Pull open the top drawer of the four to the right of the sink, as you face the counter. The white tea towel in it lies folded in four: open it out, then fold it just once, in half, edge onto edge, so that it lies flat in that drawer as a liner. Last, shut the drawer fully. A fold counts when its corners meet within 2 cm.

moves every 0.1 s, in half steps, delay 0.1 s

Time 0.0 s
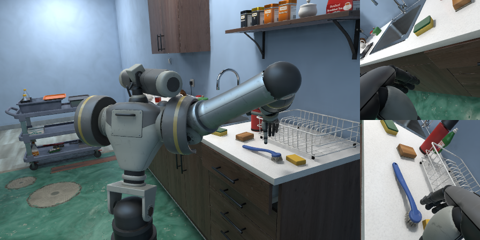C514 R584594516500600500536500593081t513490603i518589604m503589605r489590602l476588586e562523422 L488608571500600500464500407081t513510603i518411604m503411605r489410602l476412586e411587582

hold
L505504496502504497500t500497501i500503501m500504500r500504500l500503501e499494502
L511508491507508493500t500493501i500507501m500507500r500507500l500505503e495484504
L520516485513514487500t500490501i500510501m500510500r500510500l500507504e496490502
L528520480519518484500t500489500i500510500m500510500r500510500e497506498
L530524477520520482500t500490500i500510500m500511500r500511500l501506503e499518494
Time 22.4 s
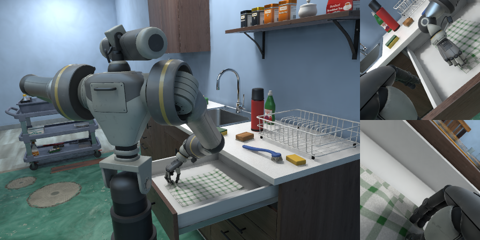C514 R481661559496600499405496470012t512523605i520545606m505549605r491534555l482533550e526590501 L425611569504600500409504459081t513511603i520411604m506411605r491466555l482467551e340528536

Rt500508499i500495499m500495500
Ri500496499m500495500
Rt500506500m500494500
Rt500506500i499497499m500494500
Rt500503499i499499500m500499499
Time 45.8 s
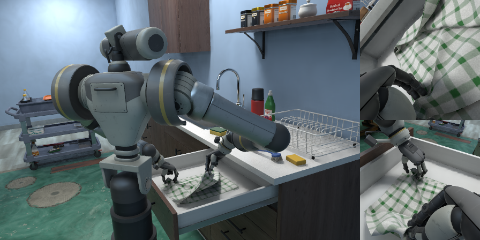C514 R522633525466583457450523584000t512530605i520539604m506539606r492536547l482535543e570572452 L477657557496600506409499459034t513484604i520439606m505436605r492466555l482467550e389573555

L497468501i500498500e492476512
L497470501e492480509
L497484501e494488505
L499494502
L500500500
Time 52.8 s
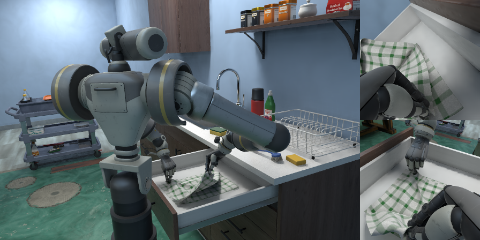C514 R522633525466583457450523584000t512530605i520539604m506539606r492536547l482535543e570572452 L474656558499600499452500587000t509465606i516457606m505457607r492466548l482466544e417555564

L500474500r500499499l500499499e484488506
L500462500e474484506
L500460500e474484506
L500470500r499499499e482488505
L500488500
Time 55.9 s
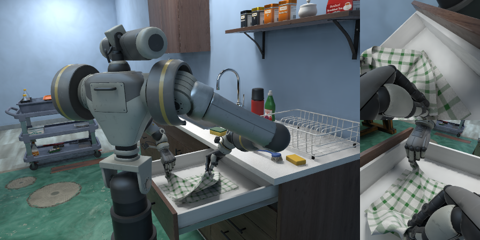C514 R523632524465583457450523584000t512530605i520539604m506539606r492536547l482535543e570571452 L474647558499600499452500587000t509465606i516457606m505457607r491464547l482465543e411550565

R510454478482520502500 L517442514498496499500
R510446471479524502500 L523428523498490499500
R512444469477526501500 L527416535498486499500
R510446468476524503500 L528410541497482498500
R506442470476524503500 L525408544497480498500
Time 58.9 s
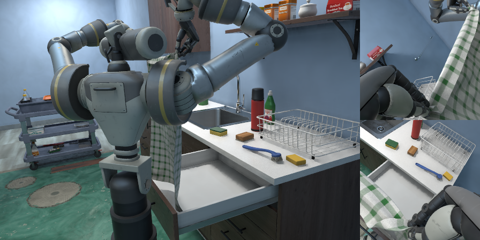C514 R498501489451587505579541546000t512530605i520539604m506539606r492536547l482535543e568491463 L457501580532594486412535534000t510466606i516458605m505457607r491464547l482465543e370491548

hold
hold
L500500500
hold
R500500500 Lt505470487
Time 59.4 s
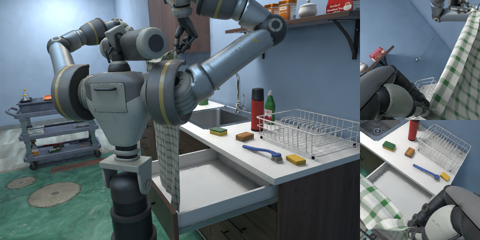C514 R498501489452587505579541546000t512530605i520539604m506539606r492536547l482535543e568490463 L457500580532594486412535534000t510466606i516458605m505457607r491464547l482465543e370491548

hold
hold
hold
hold
hold
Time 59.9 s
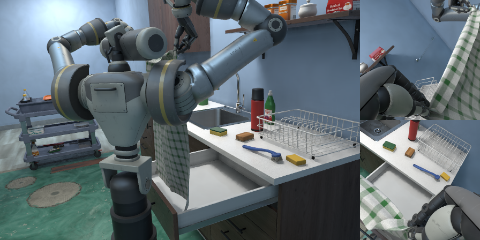C514 R498501489452587505579541546000t512530605i520539604m506539606r492536547l482535543e568490463 L457500581532594486412535534000t510466606i516458605m504457607r491464547l482465543e370491548

hold
hold
Li500513494
hold
hold
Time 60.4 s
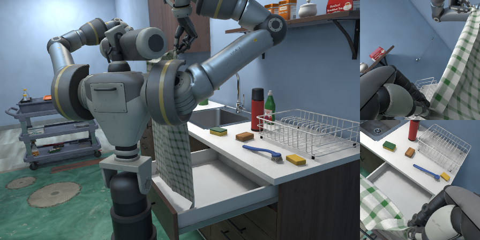C514 R498501489452587505579541546000t512530605i520539604m506539606r492536547l482535543e568490463 L457500581532594486412535534000t510465606i519461605m505457607r491464547l482465543e370491548

Li498506497
hold
hold
Lt503476488i496508496m499516491
hold
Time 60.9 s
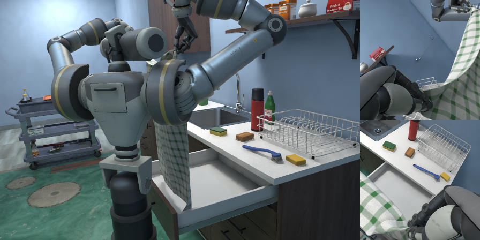C514 R498501489452587505579541546000t512530605i520539604m506539606r492536547l482535543e568490463 L457500581532594486412535534000t513460604i520463604m505457607r491464547l482465543e370491548

hold
hold
hold
hold
hold
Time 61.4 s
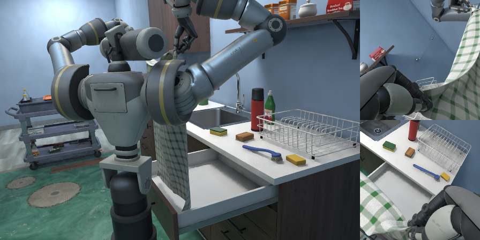C514 R498501489452587505579541546000t512530605i520539604m506539606r492536547l482535543e568490463 L457500581532594486412535534000t513460604i520462604m505457607r491464547l482465543e370491548

hold
hold
hold
hold
hold
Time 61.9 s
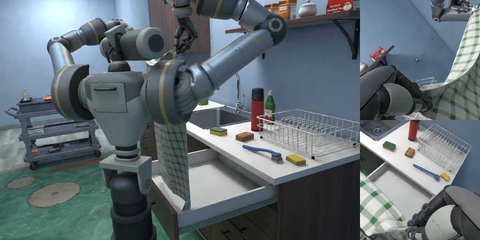C514 R498501489452587505579541546000t512530605i520539604m506539606r492536547l482535543e568490463 L457500581532594486412535534000t513460604i520462604m505457607r491464547l482465543e370491548

hold
hold
hold
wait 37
R508518503e509510484 L508518503
R517536507e517520465 L514538507
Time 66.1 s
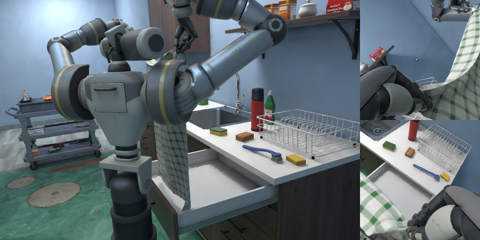C514 R498501489452587505579541546000t512530605i520539604m506539606r492536547l482535543e569491461 L458500581532594486412535534000t513460604i520462604m505457607r491464547l482465543e370491548

R526544511e520526453 L526546511
R536542515e522536457 L536542515
R545540519e523546467 L545540519
R552538523 L552536523
R555536526 L555536526501498498500
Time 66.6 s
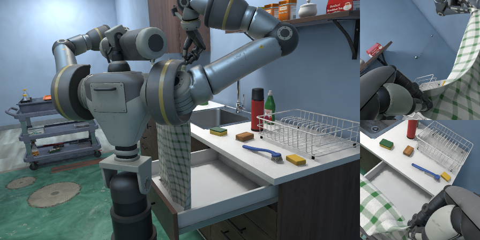C514 R506511493452587505579541546000t512530605i520539604m506539606r492536547l482535543e573499453 L465511584532594486412535534000t513460604i520462604m505457607r491464547l482465543e374494552

R558538525499498502500 L558538525503496499500
R561542525498498503500 L561542525506494499500
R566544528498498506500 L564544527508492498500
R567544529497498508500 L566544528509492497500e549504514
R567546529497498508500 L564546527509492497500e549508514
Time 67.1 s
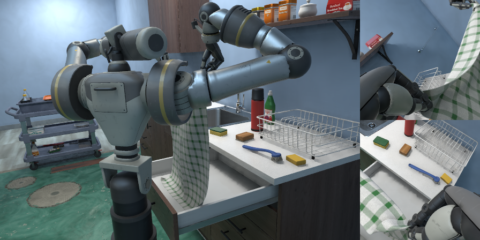C514 R524524501448585502576545546000t512530605i520539604m506539606r492536547l482535543e578517440 L484523592533594492411534531000t513460604i520462604m505457607r491464547l482465543e390497559

R567546529497498508500 L564546527509490497500
R566546531497500508500 L564546527509490497500
R566546531497500508500 L566544528509490497500
R566546528497498508500 L566544528508490498500
R566546528497498505500 L566544528508492498500
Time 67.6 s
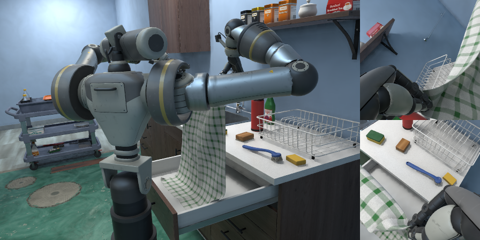C514 R542537509441581498571553546000t512530605i520539604m506539606r492536547l482535543e578525432 L502536600536593502410534526000t513460604i520462604m505457607r491464547l482465543e405502562

R567546529497498505500 L564546527509492497500
R566544531497498508500 L564546527509490497500
R564546530497498508500 L566546528509490497500
R566546528497498508500 L567546526511492498500
R563548529498498506500 L562548526511492498500
